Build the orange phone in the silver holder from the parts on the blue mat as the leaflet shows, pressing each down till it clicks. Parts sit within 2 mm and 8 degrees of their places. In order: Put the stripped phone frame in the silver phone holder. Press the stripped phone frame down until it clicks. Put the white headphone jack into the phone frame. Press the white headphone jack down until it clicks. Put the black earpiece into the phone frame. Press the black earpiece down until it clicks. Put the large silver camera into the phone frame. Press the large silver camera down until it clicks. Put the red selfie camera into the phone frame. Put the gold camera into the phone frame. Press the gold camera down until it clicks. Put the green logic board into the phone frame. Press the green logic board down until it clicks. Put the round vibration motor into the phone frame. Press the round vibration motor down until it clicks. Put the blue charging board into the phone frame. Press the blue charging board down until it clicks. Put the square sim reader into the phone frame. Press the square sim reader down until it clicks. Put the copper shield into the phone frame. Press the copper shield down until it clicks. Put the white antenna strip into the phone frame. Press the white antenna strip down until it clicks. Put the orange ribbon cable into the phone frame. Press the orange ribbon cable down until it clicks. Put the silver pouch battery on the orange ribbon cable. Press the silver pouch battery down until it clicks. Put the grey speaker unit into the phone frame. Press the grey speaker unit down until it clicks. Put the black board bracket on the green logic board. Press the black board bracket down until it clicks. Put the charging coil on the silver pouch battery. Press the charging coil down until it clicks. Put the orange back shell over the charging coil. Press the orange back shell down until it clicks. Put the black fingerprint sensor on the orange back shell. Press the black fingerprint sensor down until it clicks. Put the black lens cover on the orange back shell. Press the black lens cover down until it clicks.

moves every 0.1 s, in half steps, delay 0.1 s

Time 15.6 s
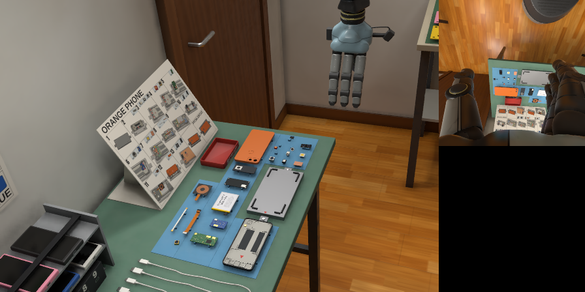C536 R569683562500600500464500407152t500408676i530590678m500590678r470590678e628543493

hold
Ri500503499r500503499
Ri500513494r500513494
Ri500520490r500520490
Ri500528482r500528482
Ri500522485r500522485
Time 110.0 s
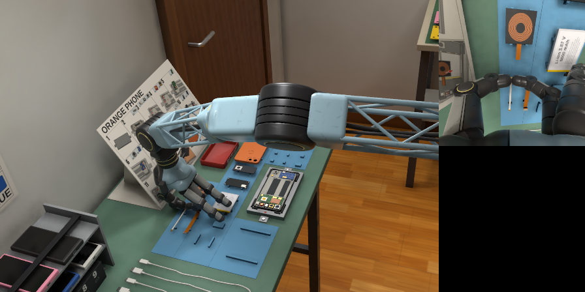C536 R447755528512599503591490461000t500487658i530619662m500509660r470622660e518638457

R501498501i500501499r500498501
R501490501r500497502
R508478503
R528466510
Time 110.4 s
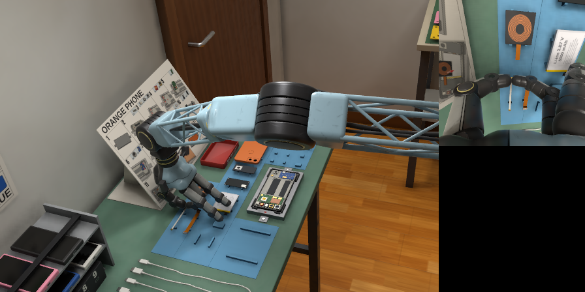C536 R447753528512599502591490461000t500487658i530616664m500509660r470617663e518637457

R553458519
R585462533501500501500
R609472544
R620484547
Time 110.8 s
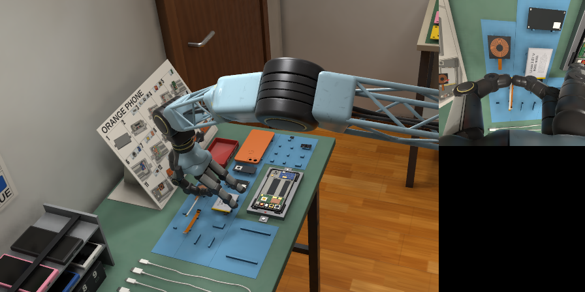C536 R462746534511599503592491461000t500487658i530616664m500509660r470616664e519624454

R620494547501500499500
R623496547e519452515
R623496547501500499500e520456522
R617502547e521462529
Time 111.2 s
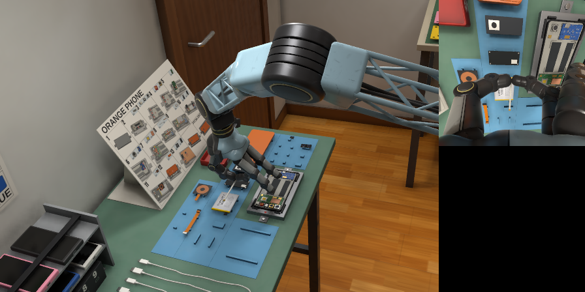C536 R488744544510599504592492461000t500487658i530616664m500509660r470616664e524610457

R607510545501502499500e520474536
R584522534e514490533
R559530522e506504527
R529526511500500500500e499510514
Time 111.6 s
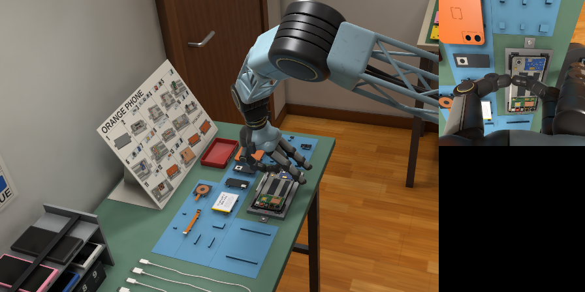C536 R509747552510599504591492460000t500487658i530616664m500509660r470616664e528604464

R510518505e497510506
R503510500e499506501
R500506500
hold
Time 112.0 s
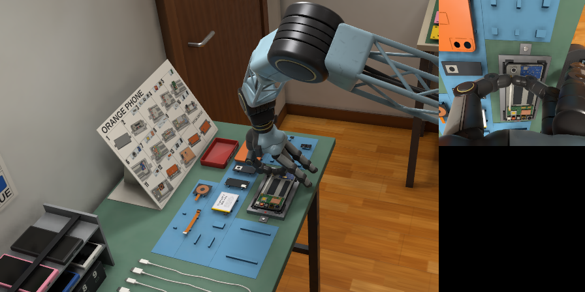C536 R512751553510599504591493460000t500487658i530616664m500509660r470616664e528606467

R500502500
hold
R500500500
Rt500501499i500503498m500498499
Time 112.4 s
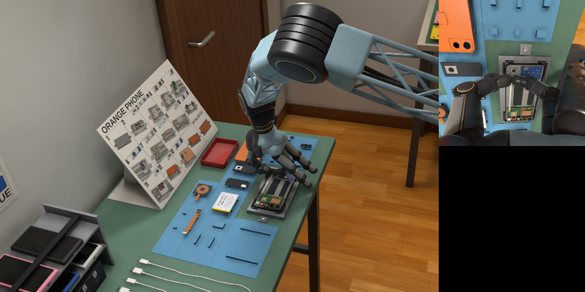C536 R511751554510599504591492460000t500487658i530616664m500509660r470616664e528606467

Rt500501500i500501499m500499500
Rt500499500i500501500m500501500
hold
Rt500498500m500503500r500501499
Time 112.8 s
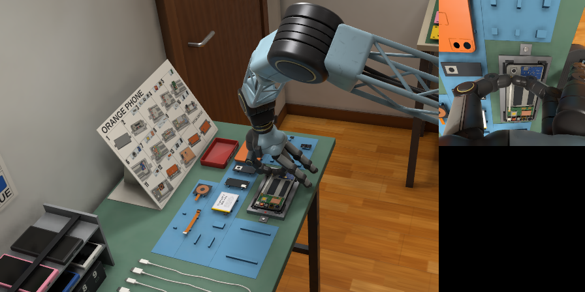C536 R511751554510599504591492460000t500487658i530617663m500510661r470616664e528606467

Rt500495500i500504497m500506500r500505496
Ri500506495r500507495
Ri500505496r500507495
Ri500505496r500504497
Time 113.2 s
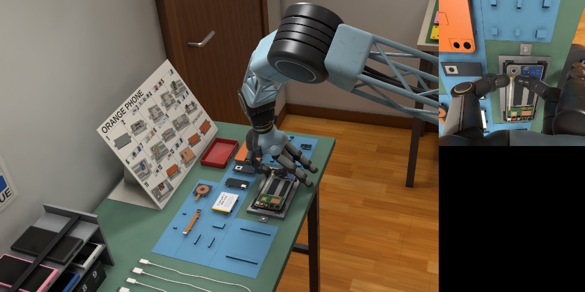C536 R511751554510599504591492460008t500483658i530619662m500515660r470622660e528606467

Ri500505496r500502498
R500498500i500505496
R500492500
R500488494r500503498
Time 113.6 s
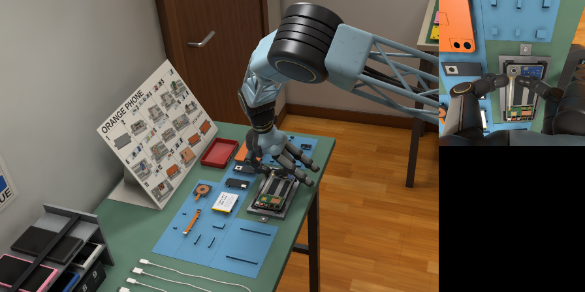C536 R511751554510599504591492460010t500482658i530624658m500516661r470623659e528606467

R501490475
R499494455501500501500i500502498r500502498
R498500445
R501504448
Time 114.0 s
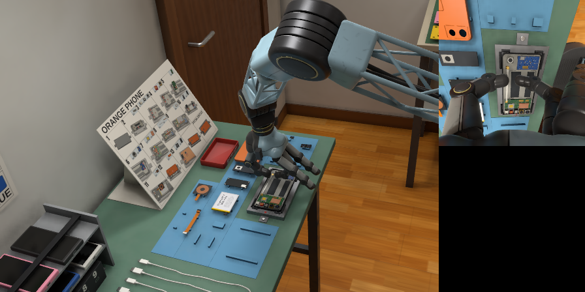C536 R511749547509599505591494460010t500482658i530623659m500516661r470625657e529602463

R501510469i500503497
R499514490
R500512500
hold
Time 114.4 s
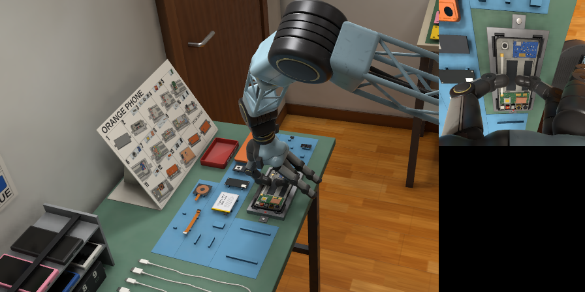C536 R511751541509599505591494460010t500483657i530622659m500516661r470625657e528601458

hold
R496492498t500499501
R487480495t500498501
R465472489499500501500t500499501
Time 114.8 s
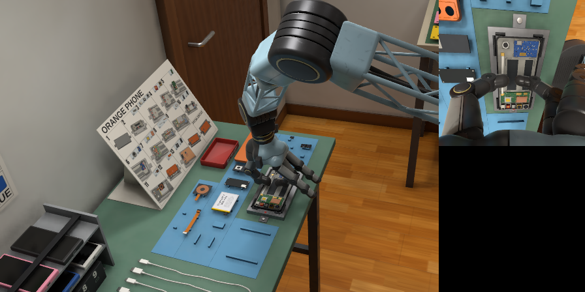C536 R510750541509599505591494460010t500482658i530622659m500516661r470625657e528601458

R440470482
R413478474497500503500
R395486466496498504500
R391494467496498504500
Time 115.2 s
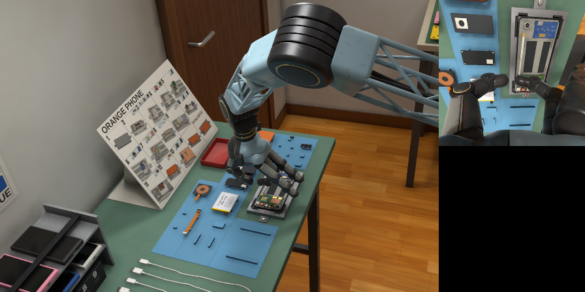C536 R495745536508600503592494460011t500481658i530622659m500516661r470625657e527601454

R389498469497500506500t500500499
R390504466497500506500
R392506466497500506500
R408512471497500506500
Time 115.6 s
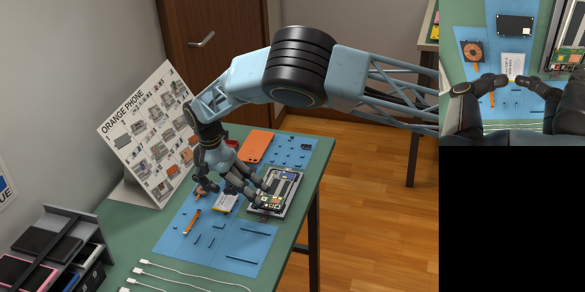C536 R471744529505600501592496461011t500481658i530622659m500516661r470625657e523609450

R427518477497500506500
R454524485
R476526492
R490516498
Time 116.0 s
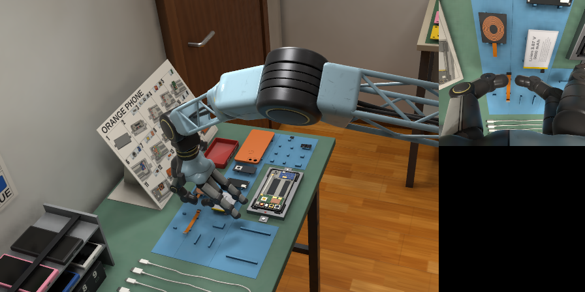C536 R458748524504600499592496461011t500481658i530622659m500516661r470625657e520618451

hold
R500500500
R500500500
hold
R501506501
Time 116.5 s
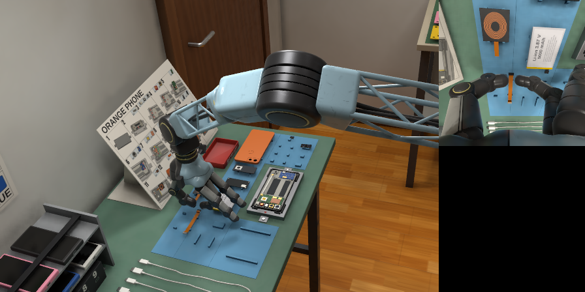C536 R456750524503600499592497461011t500481658i530622659m500516661r470625657e520620451

R503512500
R501514499
R500510500
R500506500
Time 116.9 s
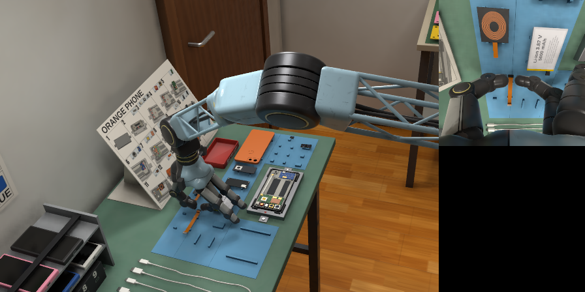C536 R457752524503600499592497461011t500481658i530622659m500516661r470625657e520621451

R500506500
hold
R500502500
R500502500
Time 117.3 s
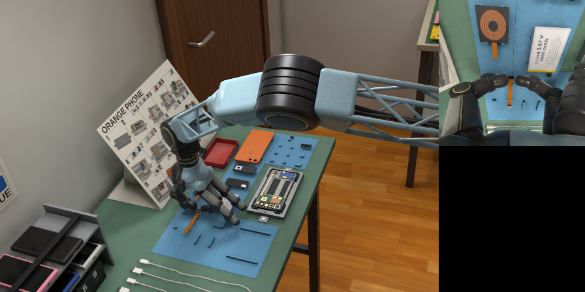C536 R457754524503600499592497461011t500481658i530622659m500516661r470625657e520622452

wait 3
R501498501
hold
R500498500
hold
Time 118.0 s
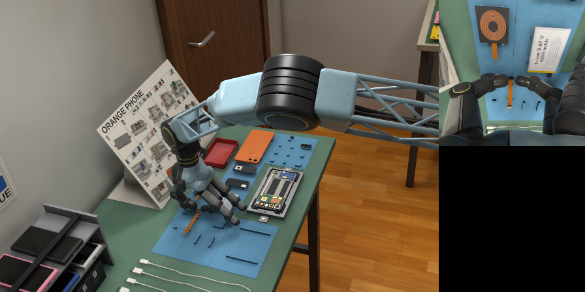C536 R457754524502600499592497461011t500481658i530622659m500516661r470625657e520622452

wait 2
Rt500503500i500502498m500496499
Rt500505500m500494499
hold
Rt500504500i500503497m500495500
Rt500500499m500498499r500499501
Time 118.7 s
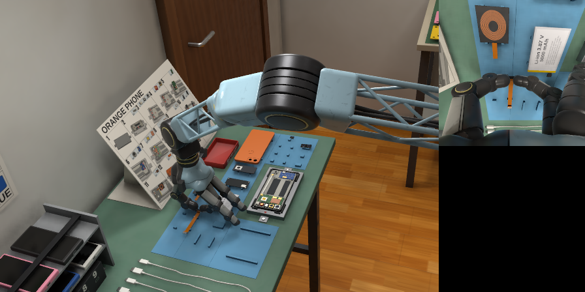C536 R457754524502600499592497461005t500484658i530621660m500512660r470625657e520622452

Rt500500499i500500499m500497498r500495505
R501494501t500502499i500499501m500496498r500493506
R504484502i500498501r500493506
R518472505t500503499i500499500
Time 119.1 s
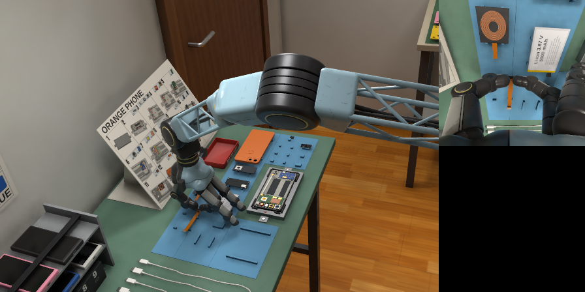C536 R457753524502600499592497461004t500484658i530618663m500511660r470620661e520622452

R540462514i500499501r500496503
R570462528i500494504e517446503
R595472541e521444514
R611484547i500499501r500497502e525446524
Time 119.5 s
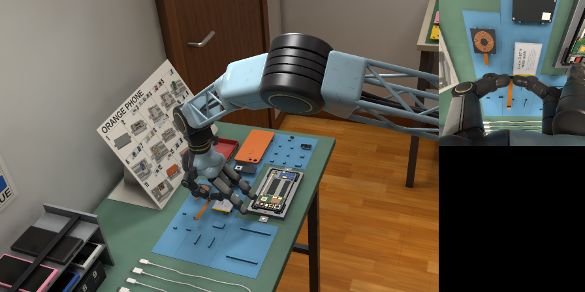C536 R468746529502600500592498461003t500485658i530615665m500511661r470615665e522613451

R618494549e526452534
R621500549499500499500e527458541
R618502546r500497502e527462541
R616502546e527468544
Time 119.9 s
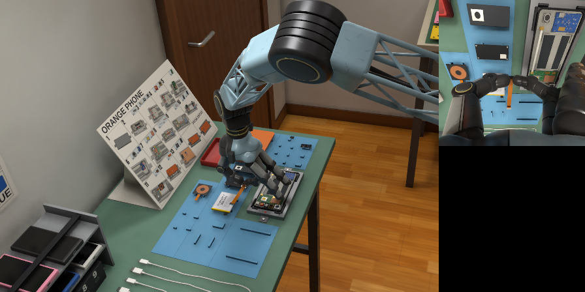C536 R494745539502600499592498461003t500485658i530616665m500511661r470613667e528601458

R611506547e526476549
R596514542e522486548
R572522531e515500540
R543522517e506508527
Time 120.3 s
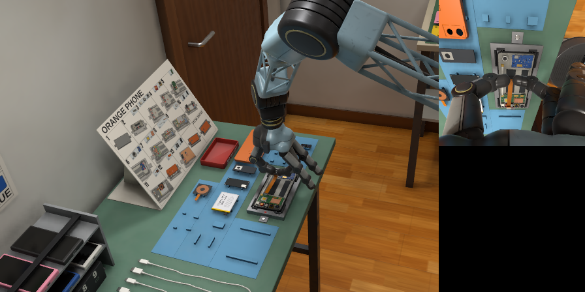C536 R516747548502600499592498461003t500485658i530616664m500511661r470611668e534595469

R518518508
R506514500
R503510500
R501504501
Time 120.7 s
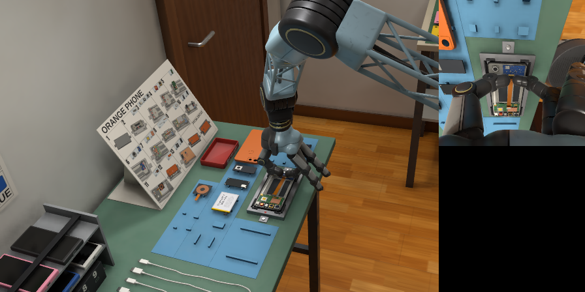C536 R520750550502600499592498461003t500485658i530616664m500511661r470611668e535597473

hold
hold
Rt500502499m500498499
Rt500501500m500499500
Rt500499500m500501500
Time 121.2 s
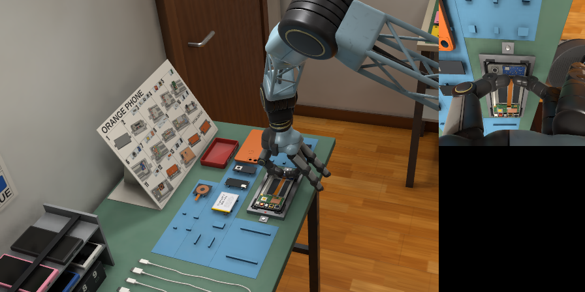C536 R520751550502600499592497461003t500485658i530616664m500511661r470611668e535597473

hold
Rt500498500m500502500
Rt500497500i500501499m500503500r500502499
Rt500498500m500503500
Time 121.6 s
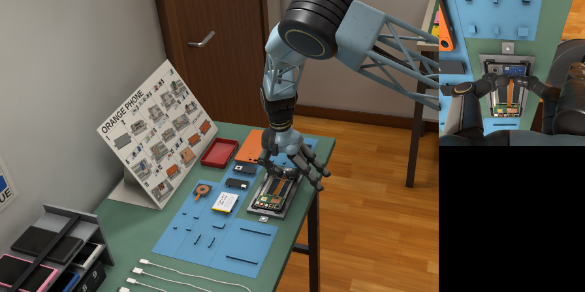C536 R520751550502600499592497461006t500483658i530616664m500512661r470611668e535597473

Rt500499500
Ri500504497r500503498
R500498500499500499500i500506495r500507494
R499494496497500494500t500501500i500508493r500509493
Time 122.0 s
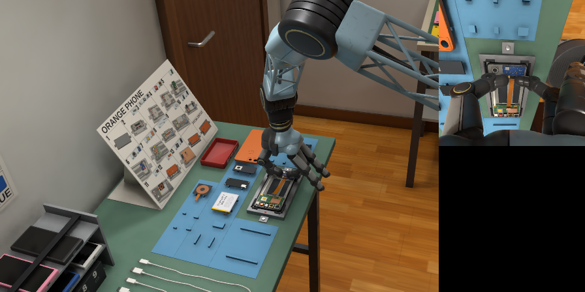C536 R520751550503600499592497461009t500482658i530616665m500515661r470614666e535597473

R498496474496500493500i500505495r500508493
R496500452497500494500i500505496r500506495
R497502443497498494500i500505496m500500499
R498504448497500494500r500504496
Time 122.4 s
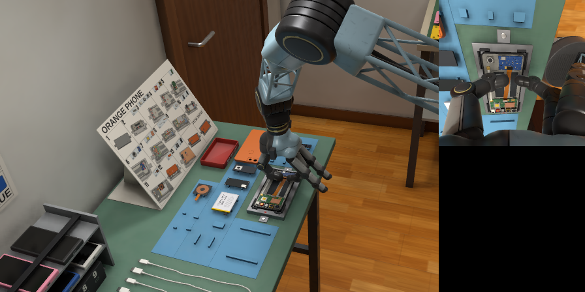C536 R520750543507600497592492461009t500483658i530619662m500515661r470621660e533598469

R499510466499500496500i500505496r500503497
R499512487
R501510499r500504496
R501506501i500502498r500504496
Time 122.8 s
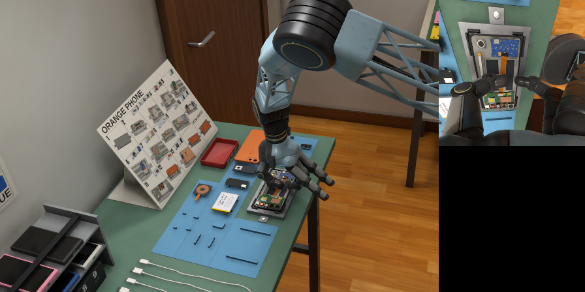C536 R519752537509600496592490461008t500484657i530623659m500515660r470622660e531598464

Rt500499501
hold
R503502500t500496501m500502500r500503497
R500494500500496500500t500492501m500506500
R497486500500488500500t500487501i500503497m500509500
R489478500500468500500t500486501m500511500
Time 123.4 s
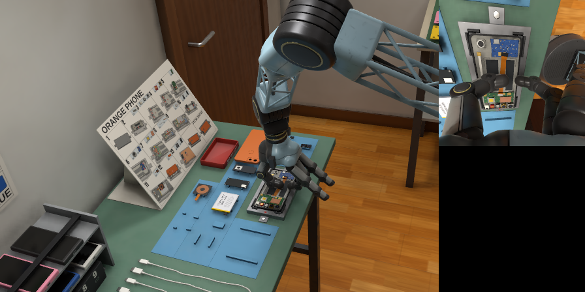C536 R519752537509600496592490462012t500481657i530623659m500517660r470621660e531597464

R480478496500450500500t500488500m500511500r500503497
R470480495499432501500t500489501m500512500
R463482493500420503500t500492502m500510502
R461486493500414503500r500503497
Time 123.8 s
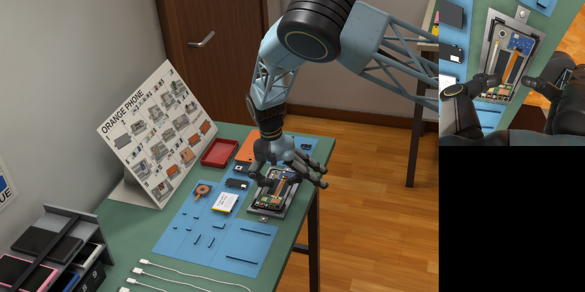C536 R515747537509600499600491497039t500467658i530622659m500529660r470620661e534593464

R458488493500414503500
R456494494500416503500
R456496494499416501500r500503497
R456498491499414501500
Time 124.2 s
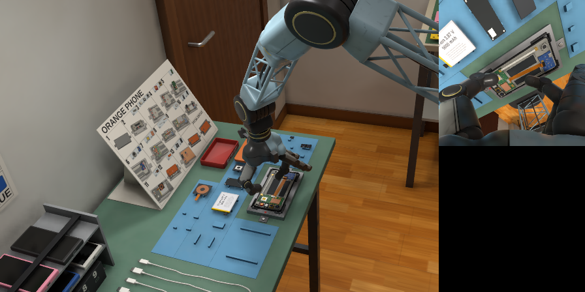C536 R506745535506600505581492559050t500462660i530622659m500536662r470619662e537588466

R455498493497414503500r500503497
R456498491497416503500r500503497
R458498493497416503500r500503497
R458498493497416500500
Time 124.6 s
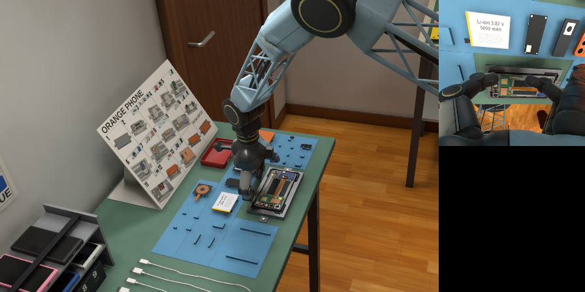C536 R496745534502600506528494596050t500462660i530622659m500536662r470617664e541586473

R458498493497416500500r500505496
R456500494497416500500r500506495
R458502495497416500500
R456506494497414500500r500505496
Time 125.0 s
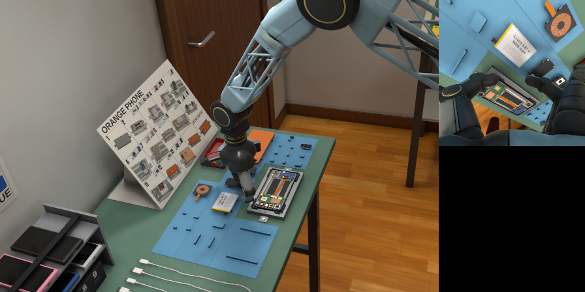C536 R487744532499600504464496593050t500462660i530622659m500536662r470618663e544587480

R458508493497416500500r500505496
R465512494497430500500r500505496
R473514495497446500500r500503497
R483520497499464499500
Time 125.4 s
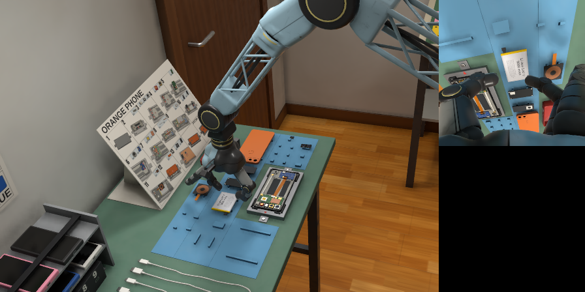C536 R478746531498600502416498555050t500462660i530622659m500536662r470622659e546592489

R487522498500482500500r500502498
R493514498501494501500
hold
R500498500499500501500
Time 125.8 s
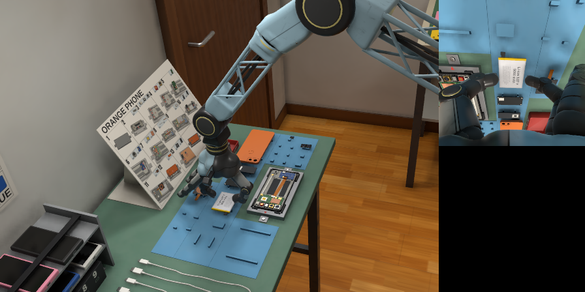C536 R475750530499600501408499539050t500462660i530622659m500536662r470624657e545596491

hold
hold
R500506500
R500512500
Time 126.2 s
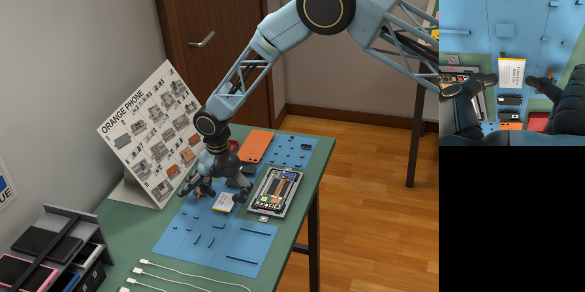C536 R475750530498600501408498539050t500462660i530622659m500536662r470625657e545596492

R500514503
R500510503
R500506500
R500506500
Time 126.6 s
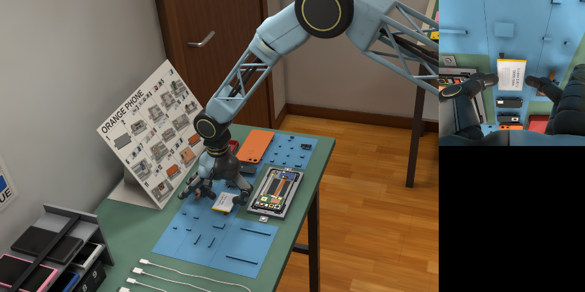C536 R475752530498600500408498539050t500462660i530622659m500536662r470625657e544598493

R500506500
hold
R503502500
hold
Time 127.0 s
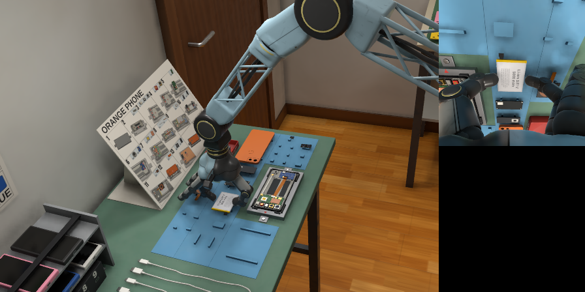C536 R475753530498600501408498539050t500462660i530622659m500536662r470625657e544598493

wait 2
Ri500502498m500496498
Rm500495498
hold
Rm500496500
Rt500502499m500497499r500499501
